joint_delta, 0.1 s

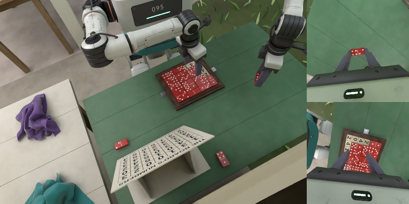R joints 105 5 -90 101 -74 81 -10, 331 87 853, -3 13 -99, 96 27 1, 69. L joints 108 57 -99 97 -80 94 -87, 474 317 851, 1 0 -100, 81 -59 1, 54. Torso joints 206. Base. Camera 834 -146 1574, -48 3 -88, 27 96 -12

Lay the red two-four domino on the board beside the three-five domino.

R486580513503512548319500 L517487514599529508741490 B500500500
